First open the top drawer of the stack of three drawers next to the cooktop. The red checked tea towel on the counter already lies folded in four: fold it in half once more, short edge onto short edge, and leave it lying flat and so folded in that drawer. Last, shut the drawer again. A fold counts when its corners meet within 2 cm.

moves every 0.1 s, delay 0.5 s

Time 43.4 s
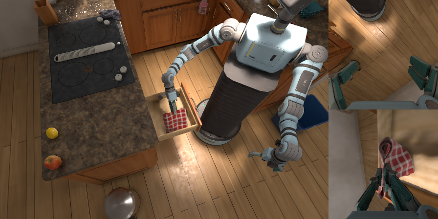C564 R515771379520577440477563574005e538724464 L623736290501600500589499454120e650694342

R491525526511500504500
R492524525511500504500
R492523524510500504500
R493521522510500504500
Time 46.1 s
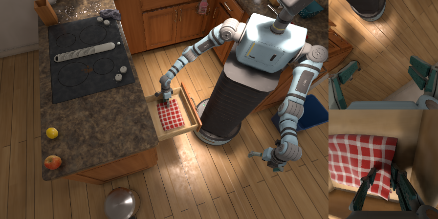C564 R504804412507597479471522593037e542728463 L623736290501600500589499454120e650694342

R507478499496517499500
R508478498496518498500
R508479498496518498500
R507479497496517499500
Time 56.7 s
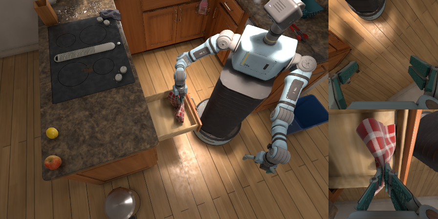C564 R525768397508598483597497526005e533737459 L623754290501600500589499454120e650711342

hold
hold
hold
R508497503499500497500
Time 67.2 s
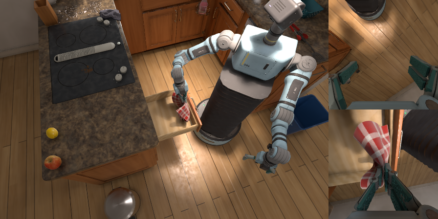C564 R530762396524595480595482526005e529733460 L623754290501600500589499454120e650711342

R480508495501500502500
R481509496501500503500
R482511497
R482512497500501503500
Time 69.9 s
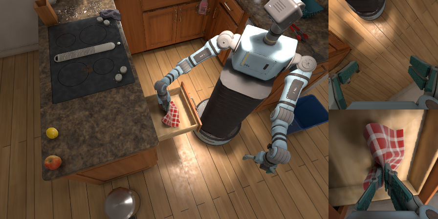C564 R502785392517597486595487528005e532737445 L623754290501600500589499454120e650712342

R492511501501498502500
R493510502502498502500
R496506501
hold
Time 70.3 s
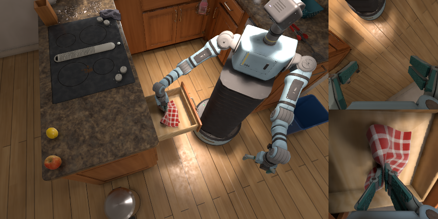C564 R499790393516598488595488530005e532736443 L623754290501600500589499454120e650712342

hold
hold
hold
hold
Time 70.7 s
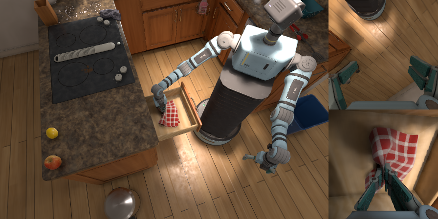C564 R496794393515598491594489533005e532736439 L623754290501600500589499454120e650712342

R497504500
R495509499499499501500
R494511499499498501500
R494510499500498502500
R495511499500498502500
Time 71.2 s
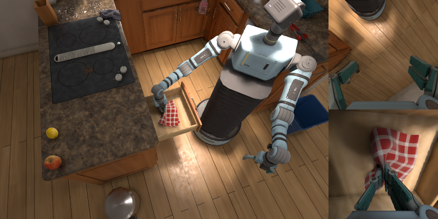C564 R496794393514599491594490533005e533736439 L623754290501600500589499454120e650711342

R496512499
R497512499499499502500
R497511500
R496512500500499502500
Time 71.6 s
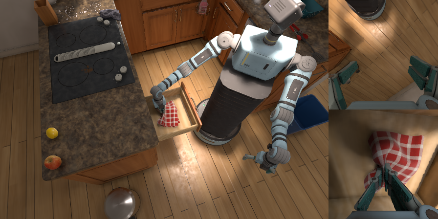C564 R494798393514598490593490534005e532735437 L623754290501600500589499454120e650712342

R496512500500499501500
R498508500500499501500
hold
hold
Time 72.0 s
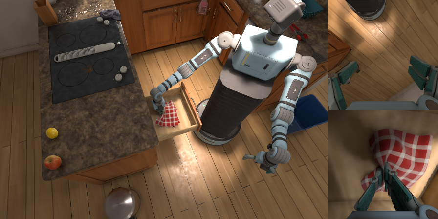C564 R492803393512599490593492536005e533734434 L623754290501600500589499454120e650712342

hold
hold
R499505500500500500540
R499505500500500500540
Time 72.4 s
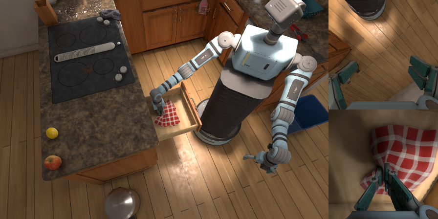C564 R491805393511599490593493537005e532733431 L624754290500600500589499454120e650712342

R499504500500499500540
R500501500500500500537
hold
hold
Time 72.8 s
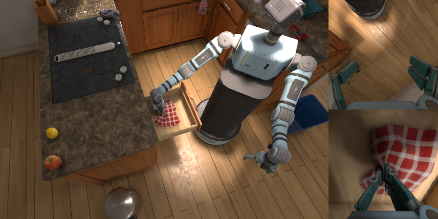C564 R491805393511599490593493537006e532733431 L623754291500600500589499454120e650711342

hold
hold
hold
hold
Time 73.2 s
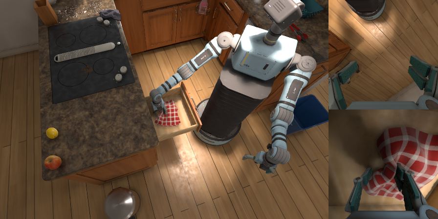C564 R491807393512599490593493537060e532733431 L623754290501600500589499454120e650711342

R501488500500500501500
R501477499499500502500
R503474499499500502500
R504476497498500503500
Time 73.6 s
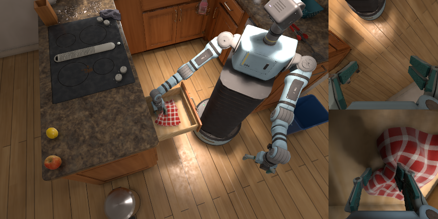C564 R491807393512599490593493537060e533733431 L623754290501600500589499454120e650711342

R506482491495501506500
R508487485492501509500
R511489479489502511500
R512488475488502512500
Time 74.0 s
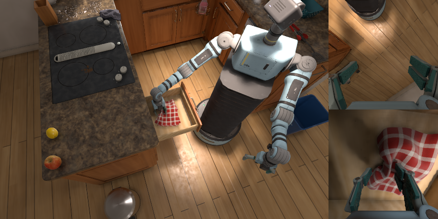C564 R491801392509599489593495537060e533735435 L623754290501600500589499454120e650711342

R511489476489502511500
R509492481491502508500
R505496489494501504500
hold
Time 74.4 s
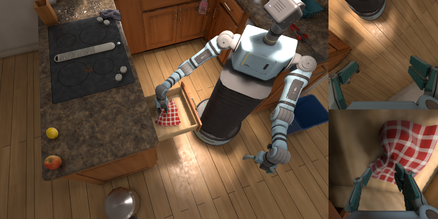C564 R494793388498598481593509535060e535739443 L623754290501600500589499454120e650711342

hold
R500499500500500500500
R500499500
hold
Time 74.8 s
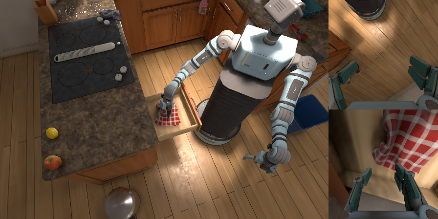C564 R498789379483593468591527530060e540745447 L623754290501600500589499454120e650711342

R500501500500501500460
R498506499503504498460
R495512497506507495460
R493514496508509494460
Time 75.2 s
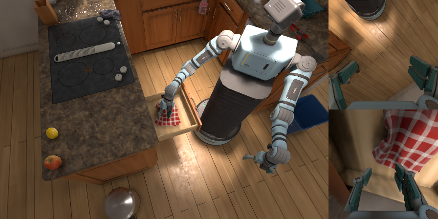C564 R498789378482593467591528530060e541745447 L623754290501600500589499454120e650711342

R493515496509511494467
R494514496509510495500
R496513497507508496500
R498512499504504498500
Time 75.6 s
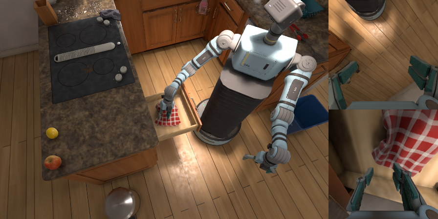C564 R498791378483594471593525527042e541745446 L623753291501600499589499454120e650712342

R500513500
R501515500
R500516500
R500515500
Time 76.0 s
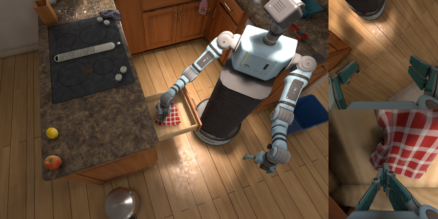C564 R495798376489598484598513516000e541742432 L623754290501600499589499454120e650712342

R501514499
R505509495500497501500
R508503491500495501500
R509502489499494501500
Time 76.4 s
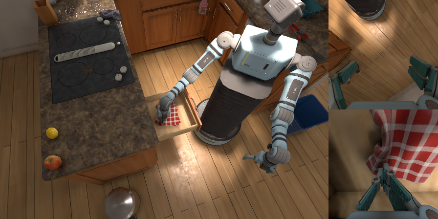C564 R495804376490599487598512514000e541740428 L623754290501600500589499454120e650712342

R509502488499493501500
R509503488500493501500
R509503489500493501500
R509502488499493500500
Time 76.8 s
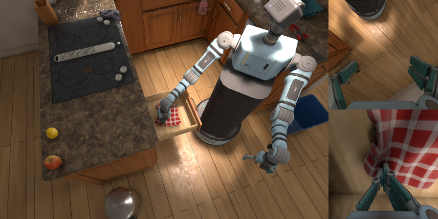C564 R496808374490599487598513518000e543740425 L623753291501600499589499454120e650711342

R509503486499493499500
R508503486500493499500
R508502487500494500500
R505502492
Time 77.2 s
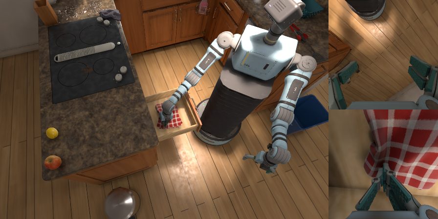C564 R499808370489598486596514526000e544741423 L623753291501600500589499454120e650712342

hold
hold
hold
hold
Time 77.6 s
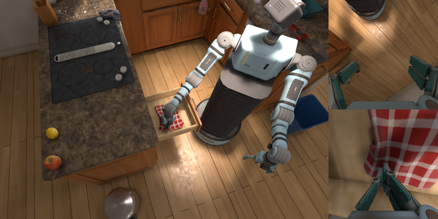C564 R502808365491598485592514536000e546739419 L623753291501600499589499454120e650712342

R501503499
hold
hold
hold
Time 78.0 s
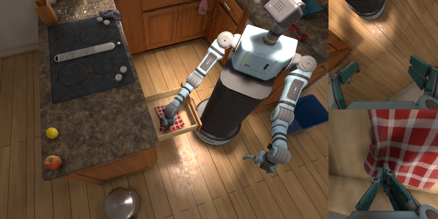C564 R503808363491598484592515537000e547739418 L623753291501600500589499454120e650712342

R501492500500500499540
R501483501500499499540
R500481504500497500540
R499484507501494500540
R499490511502490501525
R498496514503485501500
R499500516503483501500
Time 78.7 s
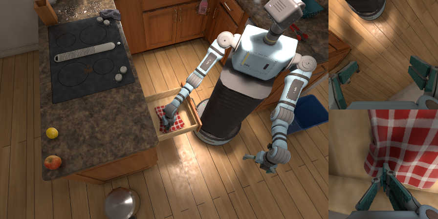C564 R503807363491598484592514537000e547739418 L623754291501600500589499454120e650712342

R498500517503482502500
R499500517504482502500
R499500517504483501500
R500500517503483501500
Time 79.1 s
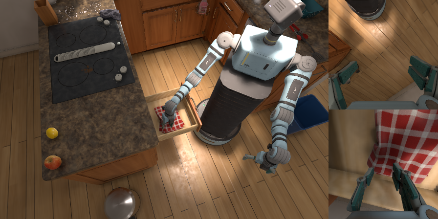C564 R503800366491598485588515545050e546741422 L623754290501600500589499454120e650711342

R499500516503482502500
R499500517504482502500
R500500517504483501500
R499499517503483501500
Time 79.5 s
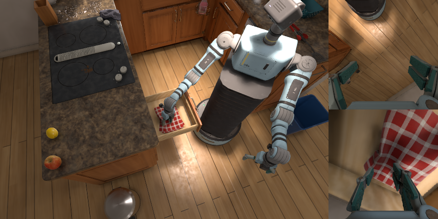C564 R502800373492599487573515567050e545743428 L623754290501600500589499454120e650711342

R499499517503483502500
R499499517504483502500
R500500518504482501500
R500499517504483501500
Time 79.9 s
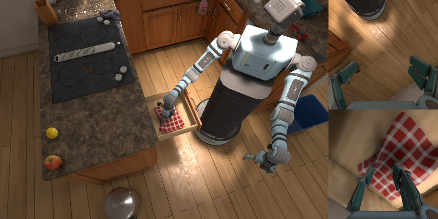C564 R502800380493599490553513584050e544745433 L623754290501600500589499454120e650711342

R499499517504483502500
R499498517503483502500
R499499518503483501500
R499499517504483501500
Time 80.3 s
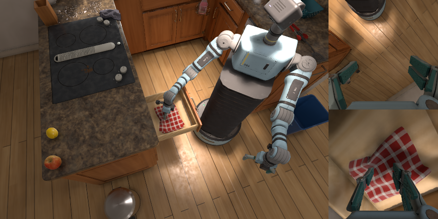C564 R502799387492599493529510595050e543746440 L623754290501600500589499454120e650711342

R499499516504483501500
R500499513503485501500
R500499510503489501500
R500499506502494501500
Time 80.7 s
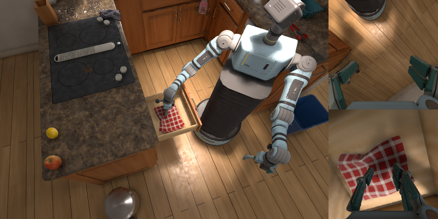C564 R501799394491599495504505600050e542746446 L623754290501600500589499454120e650711342

hold
hold
hold
R500505500500499500500
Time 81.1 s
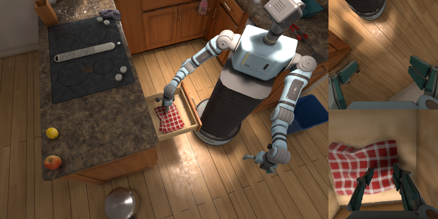C564 R501798400490599498479500598050e541745452 L623754290501600500589499454120e650711342

R500511500
R501513500500499500500
R501512499500498500500
R500512499
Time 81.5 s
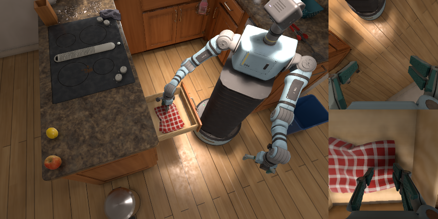C564 R501798402489599499474498597050e540745454 L623754290501600500589499454120e650711342

R500512499500498500500
R501512500500498500500
R501511500500498501500
R500507500
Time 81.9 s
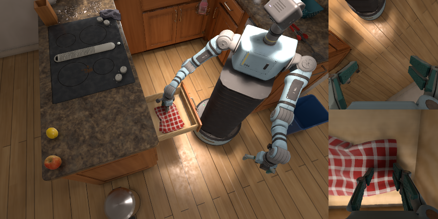C564 R501803402489599499472498596050e542746453 L623754290501600500589499454120e650712342

hold
hold
hold
R500504501501500500490
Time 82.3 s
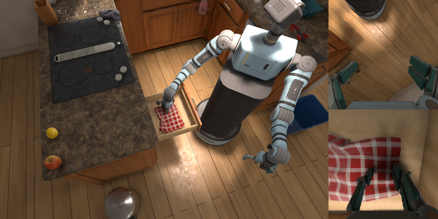C564 R501808401490599499469498595050e543747451 L623754290501600500589499454120e650712342

R500504501501500500490
R499504501500500500490
hold
hold
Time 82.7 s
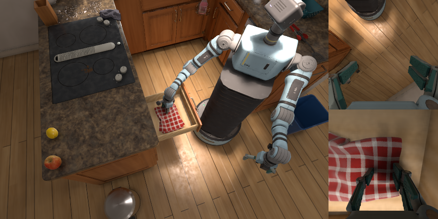C564 R501808401489599498469498595050e544748451 L623754291501600500589499454120e650711342

R500504501501500500500
R500504501501500500490
R499505501501500500490
R499505501500500500490
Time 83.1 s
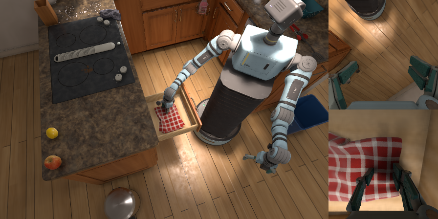C564 R501808401489599498469498595050e544748451 L623754290501600500589499454120e650711342

R500505500500500500490
R500505500500500500490
R500505500500500500490
R499506500500501500490
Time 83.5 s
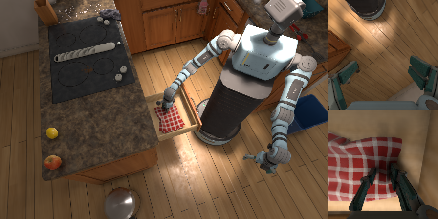C564 R501808401489599499469498595035e544748451 L623754290501600500589499454120e650711342

R499506501500501500490
R499506501500500500491
R499506501501500500491
R499506501501500500492
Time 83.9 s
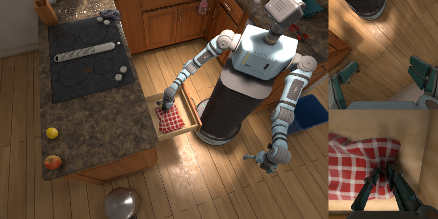C564 R502808401489599499469498595022e544748451 L623753291501600500589499454120e650711342

R500506501500500500493
R500506501500500500493
R499506501500500500494
hold
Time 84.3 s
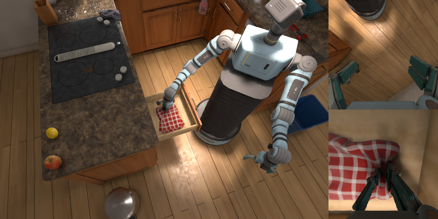C564 R502808401489599498469498595014e543748451 L624754291500600500589499454120e650712342

hold
hold
R500499500500500499500
R501492499499500499500
R500487499498500499500
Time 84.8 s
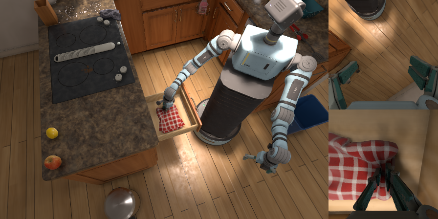C564 R501808401489599498469498595012e544748451 L623753291500600500589499454120e650711342

R501484499497500499500
R501483499497500499500
R501485499498500499500
R501491499
R500497499499500499500
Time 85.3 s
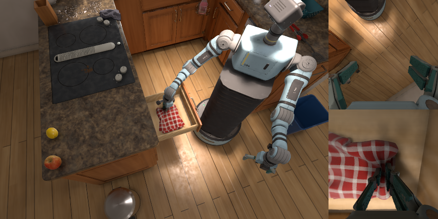C564 R502806401489599498469499595011e543747452 L623754290501600500589499454120e650712342

hold
hold
hold
hold
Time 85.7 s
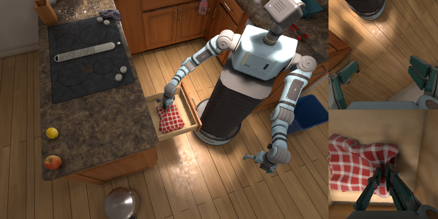C564 R502800401490599494469503595011e541745455 L623753290501600500589499454120e650711342

R500505502501500500500
R499511503
R499513504501500501500
R499512504502500501500
R499512504502500501500
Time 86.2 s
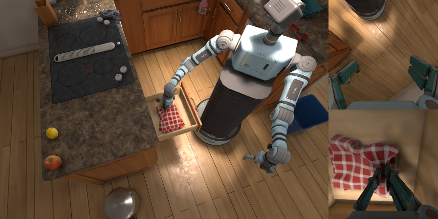C564 R502799400491599493469504595011e540745455 L623754290501600500589499454120e650711342

R499511504
R500506502
R500502501
hold
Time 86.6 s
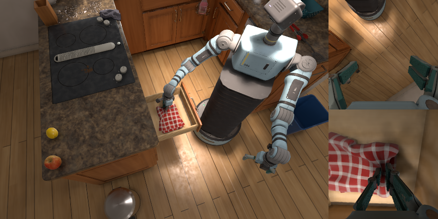C564 R502803401491599494469503595011e541746455 L623754290501600500589499454120e650711342

hold
R500500500501500500534
hold
hold
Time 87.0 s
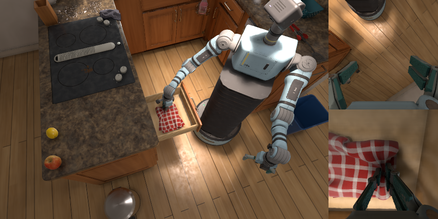C564 R501807403490599496469501595011e542747454 L623754290501600500589499454120e650712342

hold
hold
hold
hold
